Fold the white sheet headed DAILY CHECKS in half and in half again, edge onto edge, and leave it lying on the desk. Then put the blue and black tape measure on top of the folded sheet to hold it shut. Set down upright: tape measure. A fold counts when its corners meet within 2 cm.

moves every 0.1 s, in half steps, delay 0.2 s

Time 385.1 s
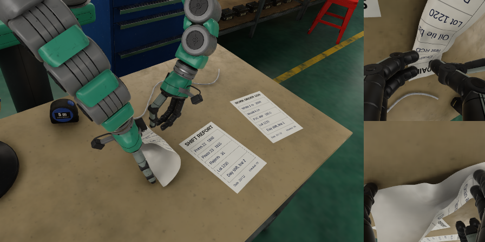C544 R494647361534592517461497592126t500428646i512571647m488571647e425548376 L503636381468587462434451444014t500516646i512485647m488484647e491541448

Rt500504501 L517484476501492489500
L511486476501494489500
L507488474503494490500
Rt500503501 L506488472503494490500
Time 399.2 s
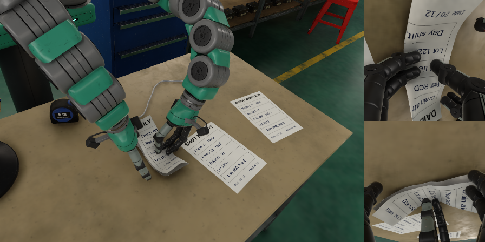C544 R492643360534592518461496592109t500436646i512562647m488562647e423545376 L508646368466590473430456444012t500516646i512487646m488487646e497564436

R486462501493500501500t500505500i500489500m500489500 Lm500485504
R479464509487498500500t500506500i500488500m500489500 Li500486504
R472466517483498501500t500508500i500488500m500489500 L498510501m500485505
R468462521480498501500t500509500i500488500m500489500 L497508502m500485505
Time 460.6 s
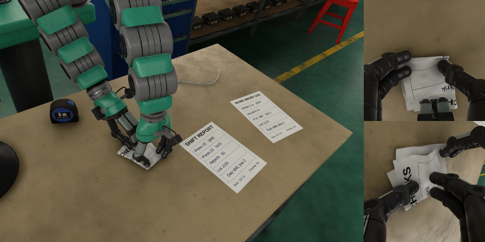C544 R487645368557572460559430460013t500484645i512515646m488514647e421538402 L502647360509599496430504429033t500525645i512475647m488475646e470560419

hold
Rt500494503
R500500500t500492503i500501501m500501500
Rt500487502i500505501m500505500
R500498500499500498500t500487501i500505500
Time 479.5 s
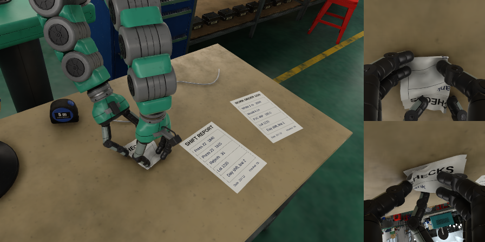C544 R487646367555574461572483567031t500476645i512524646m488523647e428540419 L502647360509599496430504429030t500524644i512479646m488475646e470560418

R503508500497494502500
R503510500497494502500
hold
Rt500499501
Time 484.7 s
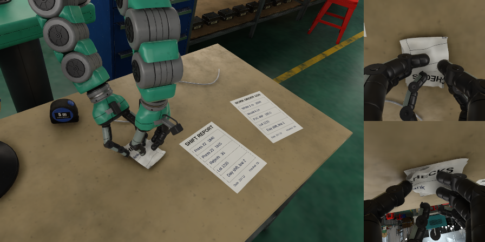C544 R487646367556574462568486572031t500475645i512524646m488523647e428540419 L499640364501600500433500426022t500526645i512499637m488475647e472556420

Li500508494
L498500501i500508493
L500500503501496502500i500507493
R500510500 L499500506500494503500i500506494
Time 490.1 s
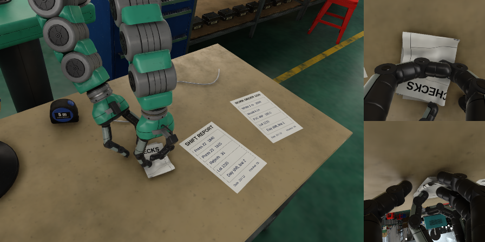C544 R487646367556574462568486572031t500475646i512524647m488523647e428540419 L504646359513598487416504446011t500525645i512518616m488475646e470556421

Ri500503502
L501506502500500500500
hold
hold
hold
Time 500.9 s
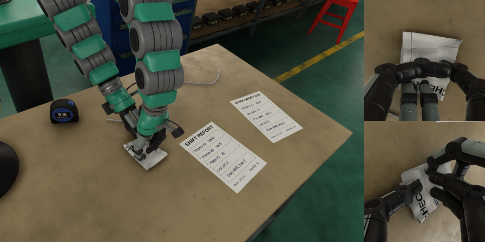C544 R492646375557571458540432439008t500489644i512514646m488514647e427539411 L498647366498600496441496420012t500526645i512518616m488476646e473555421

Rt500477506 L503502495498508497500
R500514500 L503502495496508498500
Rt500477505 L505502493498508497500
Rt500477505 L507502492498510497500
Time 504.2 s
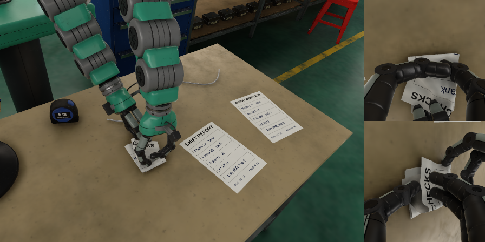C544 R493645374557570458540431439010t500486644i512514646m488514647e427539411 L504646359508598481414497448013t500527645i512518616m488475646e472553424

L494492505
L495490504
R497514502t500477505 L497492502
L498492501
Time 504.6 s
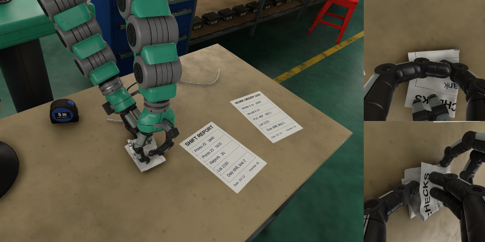C544 R493645374557570458540431439011t500486645i512514646m488514647e427539411 L503645361508598481415497448013t500526645i512518616m488475646e470550425

Rt500478505 L502502499
hold
L500504500
Rt500479505
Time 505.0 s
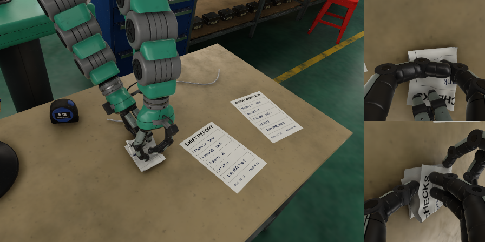C544 R493645374557571458540431439011t500486645i512514646m488514647e427539411 L502643361508598481414497448013t500526645i512518616m488475646e470549425

hold
L500498500
L502492499500498500500
Rt500480505 L502488496497496500500
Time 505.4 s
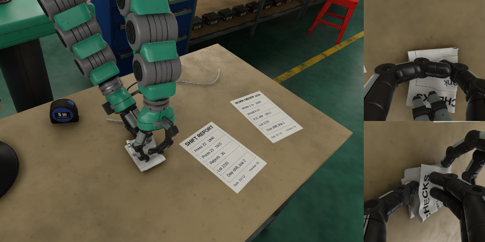C544 R493645374557571458540431439011t500486645i512514646m488514647e427539411 L502644361507598481414497448013t500526645i512518616m488475646e470549425

L501488494497494500500
L501488494
L501488494500496500500
L503492495498496501500
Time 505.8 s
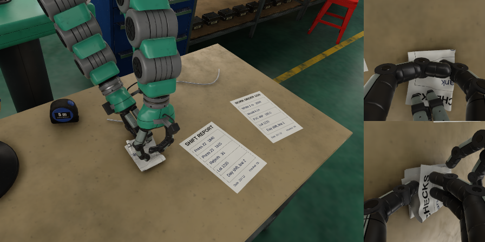C544 R493645374557571458540431439011t500486645i512514646m488514647e427539411 L503642360508598480416496446013t500526645i512518616m488475646e470548425

Rt500481505 L502496493497496500500
L501498492
L501498489
L503498488499500498500
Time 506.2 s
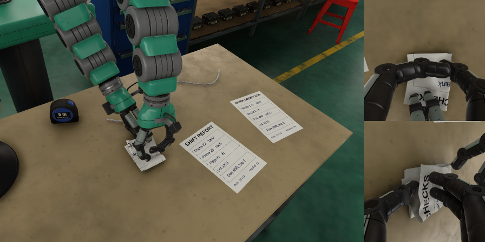C544 R493645374557571458540431439011t500486645i512514646m488514647e427539411 L503640359509597479417495444013t500526645i512518616m488475646e470547425

L503500488
L503500488499500498500
L504500489
L503498488499500498500
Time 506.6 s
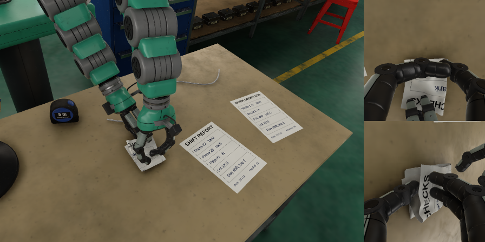C544 R493645374557571458540431439011t500486645i512514646m488514647e427539411 L503640356509597479417496444013t500526645i512518616m488475646e470549424

Rt500481504 L501500489
L503504490
L502510493
R497512502 L501512494
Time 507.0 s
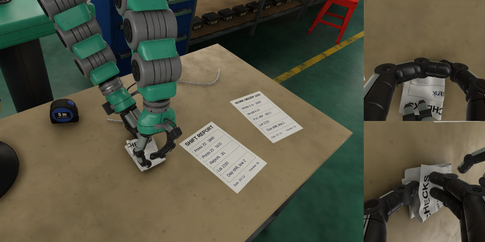C544 R493645374557571458540431439011t500486645i512514646m488514647e427539411 L504640354510597478417496444013t500526645i512518616m488475646e470551423

L499510498
R497514502t500482505 L498508501
L497506502
L497506502
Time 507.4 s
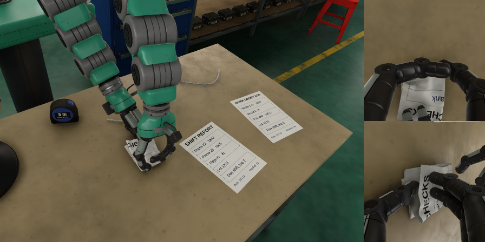C544 R493645374557571458540431439011t500486644i512514646m488514647e427539411 L504642353510597478417496444013t500526645i512518616m488475646e470553422

L498508504
L498508504
L498506504
L498506504
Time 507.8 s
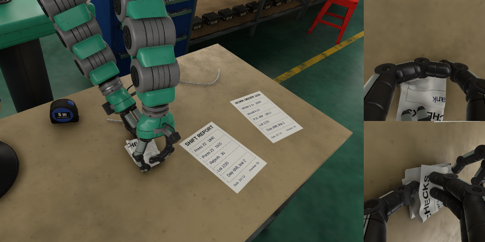C544 R493645374557571458540431439010t500487644i512514646m488514647e427539411 L503644354510597478417496444013t500526645i512518616m488475646e470553422

L498508504
L498506504
L497504502
L498504501
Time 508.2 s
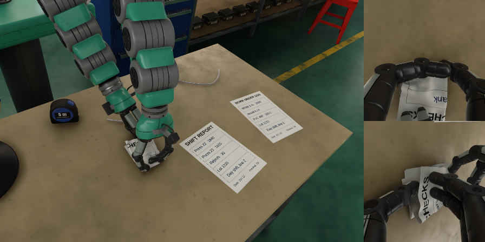C544 R493645374557571458540431439010t500487644i512514646m488514647e427539411 L503645355510597478417496444013t500526645i512518616m488475646e470553422

hold
hold
Rt500481506
L500506500
L500510500
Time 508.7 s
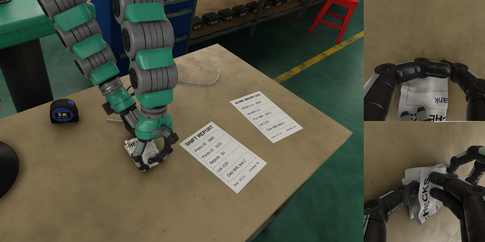C544 R493645374557571458540431439010t500487644i512514646m488514647e427539411 L503645355510597478417496444013t500526645i512518616m488475646e469553422

L500510500
L500512500
Rt500480505 L497514500
L497514500
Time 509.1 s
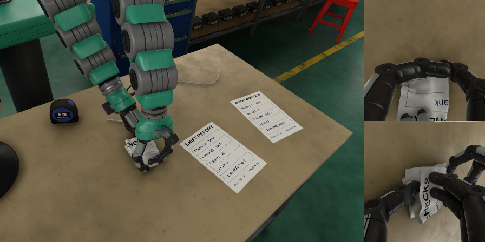C544 R492645374557571458540431439010t500487645i512514646m488514647e427539411 L503646355511597478417496444012t500526645i512518616m488476646e470553422

hold
L497516500
Rt500480504
L497516500498500501500
hold
L497516500
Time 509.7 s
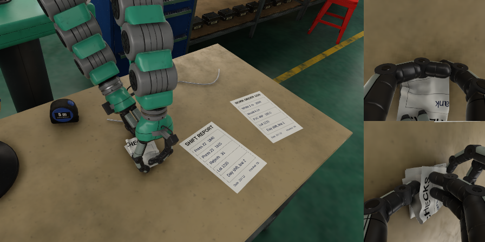C544 R492645374557571458540431439010t500487645i512514646m488514647e427539411 L503646355511597479417497444012t500526645i512518616m488476645e469554422

Lm500500501
hold
Rt500480505
hold
L500500500500500500500
L500502500m500500501
L499508498497500502500
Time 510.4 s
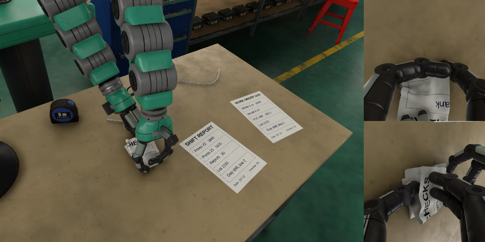C544 R493645374557571458540431439010t500487644i512514646m488514647e427539411 L503647355511597478417497444012t500526645i512518616m488476644e469554422

L497504500
L496500501498498504500
L497494500
L499490498497500502500
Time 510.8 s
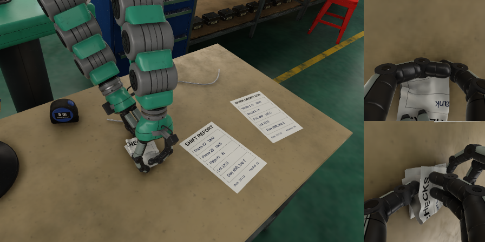C544 R493645374557571458540431439010t500487644i512514646m488514647e427539411 L503646355511597478417496444012t500526645i512518616m488476645e469554422

L500488500497500502500
L498488501
L496490498498500501500
L492492493498500501500
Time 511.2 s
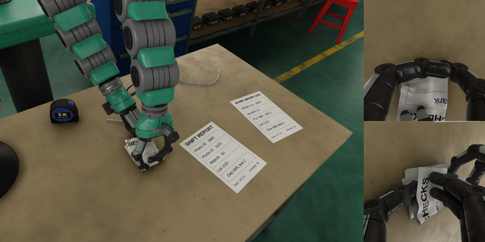C544 R493645374557571458540431439010t500487644i512514646m488514647e427539411 L503645355509597477418494443012t500526645i512518616m488476645e470552423

L488494492498500501500
L486496488498500501500
L503500500500500500500
hold
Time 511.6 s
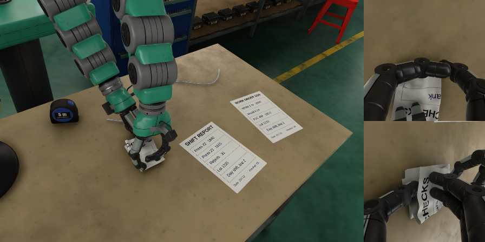C544 R493645374557571458540431439010t500487644i512514646m488514647e427539411 L500643354508597476418493443012t500526645i512518616m488476645e469551423

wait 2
Rt500479505
hold
L498498494
L494494489
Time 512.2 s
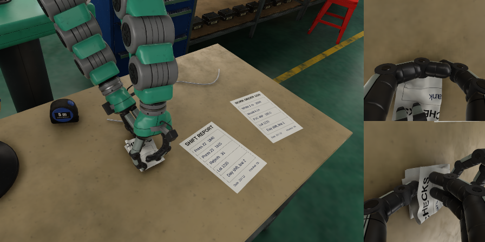C544 R493645374557571458540431439010t500487644i512514646m488514647e427539411 L501643354508597476418493443012t500526645i512518616m488476645e469551423

L491494489
L491498492
L493502495
L496504498
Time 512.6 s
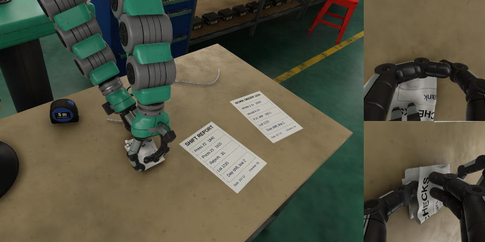C544 R493645374557571458540431439010t500487644i512514646m488514647e427539411 L500642352508597476418493443012t500526645i512518616m488476645e468551422

L496508501
L496512501
Rt500479506 L497512500
L499510498
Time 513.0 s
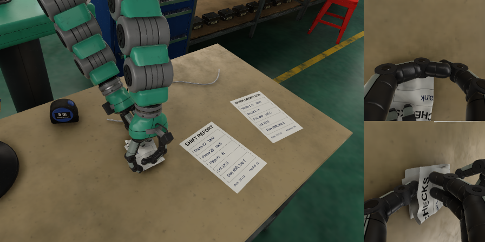C544 R493645374557571458540431439010t500487644i512514646m488514647e427539411 L499643352508597476418493443012t500526645i512518616m488476645e468551422

hold
L500502500
hold
hold
R498514501
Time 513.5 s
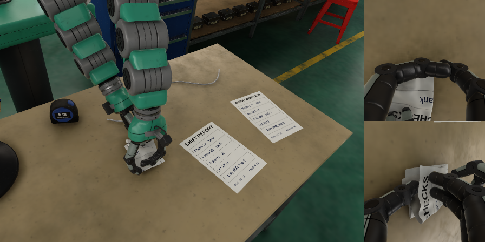C544 R493645374557571458540431439010t500486645i512514646m488514647e427539411 L498645352508597476418493443012t500526645i512518616m488476645e467552421

Rt500480505 L500506500
L500510500
Rt500480504 L500512500
L502510499
L500510500
L500512500
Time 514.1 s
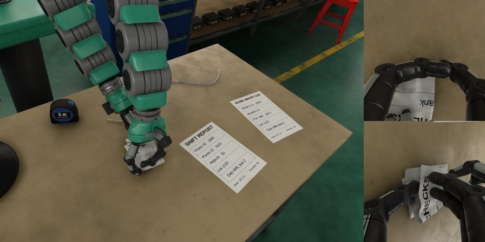C544 R493645374557571458540431439010t500486645i512514646m488514647e427539411 L498646352508597476418493443012t500526645i512518616m488477644e468553421

L499512498
L499514498
hold
L497514500
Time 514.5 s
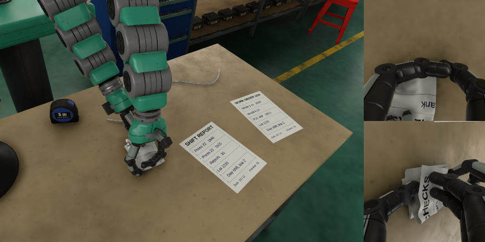C544 R493645374557571458540431439010t500486645i512514646m488514647e427539411 L499647352509597476418493443011t500526645i512518616m488478643e468554421

Lm500498502
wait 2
R497496502 L496514498
R495494507 L496516498
R493498508t500484504 Lm500499502
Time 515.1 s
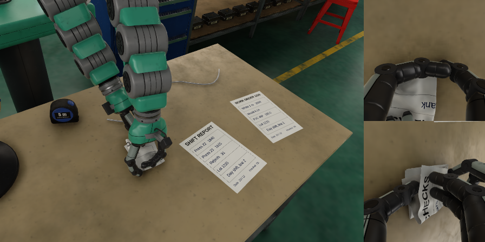C544 R493645374557571458540432439011t500486645i512514646m488514647e427539411 L499647352509597476418494443011t500526645i512518616m488478643e468554421

R492504509501500502500t500488503 L497516500
R490504510t500490502
R488502514t500491502
R486500514502500503500t500493502 L496516498
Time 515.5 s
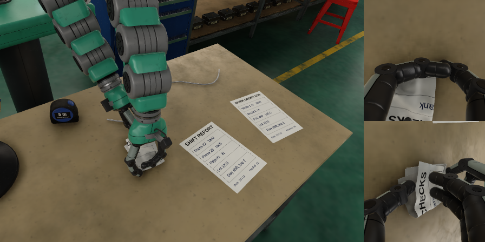C544 R492644375557571458540432439017t500479647i512514646m488514647e426537412 L499647352509597476418494443011t500526645i512518616m488478642e468554421

R486500514t500495501 Lm500499502
R486496511502500503500t500497501
R486494511t500499500
R486492508502500503500t500503499
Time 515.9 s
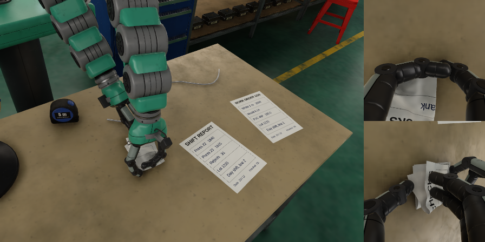C544 R489643378556572458541432439019t500477648i512514646m488514647e425536413 L499647352509597476418494443011t500526645i512518616m488478642e468554421

R488490507504502505500t500508498 L497518500
R489488506504502505500t500508498
R489488506504500505500
R488488504505500506500t500503499
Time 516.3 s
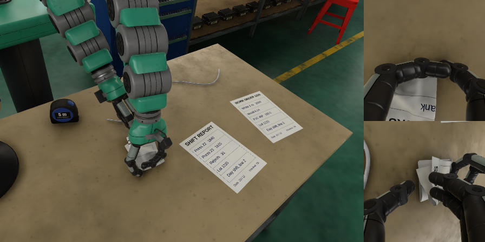C544 R486641380554574459542434437018t500479647i512514646m488514647e423533416 L499647352509597476418494443011t500526645i512518616m488478641e468554421

R490486503505500506500
R491484502
R492484499502500503500 L496516498
R492484499504500505500
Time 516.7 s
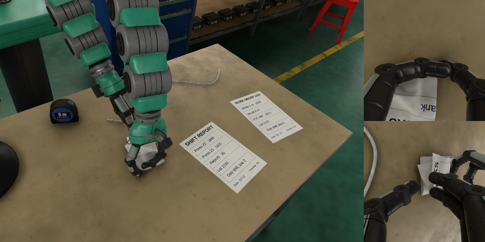C544 R484638381551577462544438435012t500485646i512514646m488514647e422529419 L499647352509597476418494443011t500526645i512518616m488479641e468554421

R492486499
R493488498502500503500
R495490497
hold
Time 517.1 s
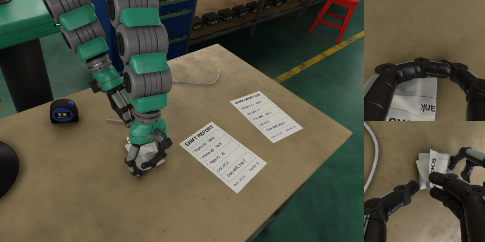C544 R482635381550579463546440434012t500485646i512514646m488514647e420525420 L499647352509597476418494443011t500526645i512518616m488479641e468554421

hold
hold
hold
L498504501
L497508500
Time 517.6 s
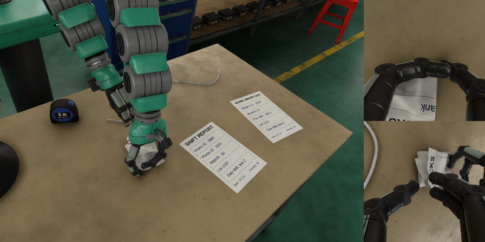C544 R481634380549579463546441434012t500485646i512514646m488514647e420524421 L499647352509597476418494443011t500526645i512518616m488479641e468554421

L497506500
L497500500
R500500500 L500500500500500500500
hold
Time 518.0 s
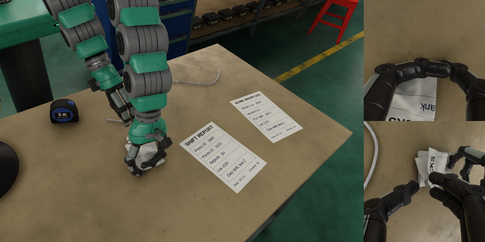C544 R481634380549579464546441434012t500485646i512514646m488514647e420524421 L499647352509597476418493443011t500526645i512518616m488479643e468554421

hold
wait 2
L502498503500502500500t500533501i500467527m500496503
L504494505502504499500t500531500i500457530
L507490505502506499500t500522499i500462524m500497503
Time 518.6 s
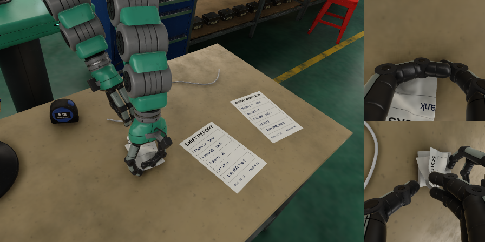C544 R481634380549579464546441434012t500485646i512514646m488514647e420524421 L499647352509597476418494444012t500527646i512518617m488479643e468554421

L505490503502508499500t500508498
L505488506502508499500t500502499
L505490506503508498500t500499499
L505490506503508498500t500494500i500499500
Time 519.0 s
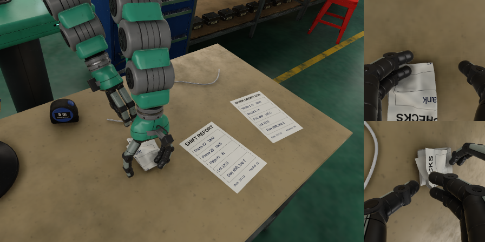C544 R481634380549579464546441434012t500485646i512514646m488514647e420524421 L500645353509597477415495448063t500556646i512477647m488475647e468553422

L505494506503510498500t500489500
L503494508503510498500t500485500
L502496506503512498500t500486500
L502496503503510498500t500488500
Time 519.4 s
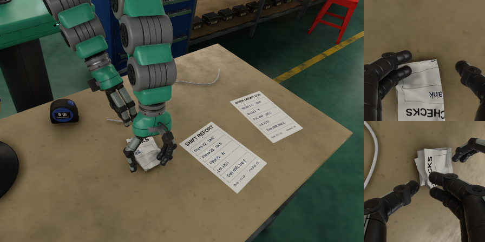C544 R481634380549579464546441434012t500485646i512514646m488514647e420524421 L501643354509597478412498452058t500551646i512476647m488475647e469551422

L502498503503510498500t500488500
L503498500503510498500t500488500
L502500499503508498500t500497499i500503499m500503499
L502506499t500499500i500499500m500499500
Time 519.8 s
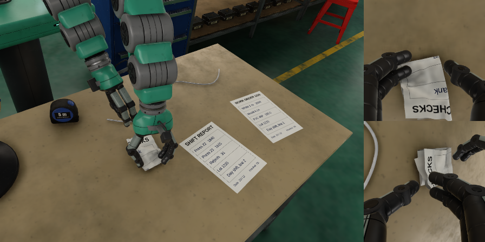C544 R481634380549579464546441434012t500485646i512514646m488514647e420524421 L501642356509598480408501460040t500532646i512476647m488475647e469551423

L502514499500502500500t500498500i500501500m500501500
L500518500t500491499i500504499m500504499
L499516498t500499500i500499500m500499500
L499510498t500499500
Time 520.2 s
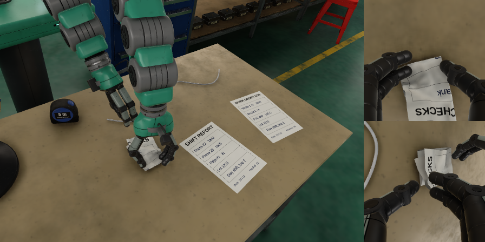C544 R481634380549579464546441434012t500485646i512514646m488514647e420524421 L502644356509598481407502463035t500528645i512476647m488476646e470553422

hold
hold
hold
hold
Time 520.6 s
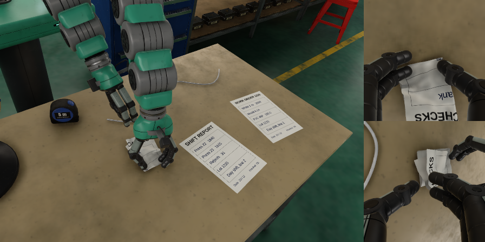C544 R481634380549579464546441434012t500485646i512514646m488514647e420524421 L502646355509598481407502463032t500525645i512476646m488476646e470554422

L500502500m500499501
L500508500
L500512500
L500514500
L498516501t500501500m500498501
hold
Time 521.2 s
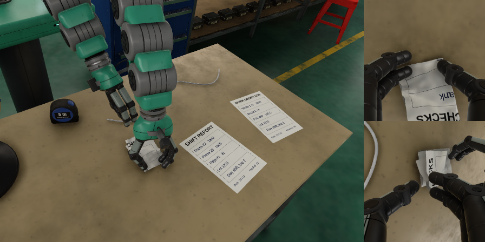C544 R481634380549579464546441434012t500485646i512514646m488514647e420524421 L502646355510598481407502463033t500526645i512475646m488476646e470555422

Lt500501501m500497502
L498516501
hold
Lm500496503
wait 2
R500502500497500500500t500496500i500504500m500504500
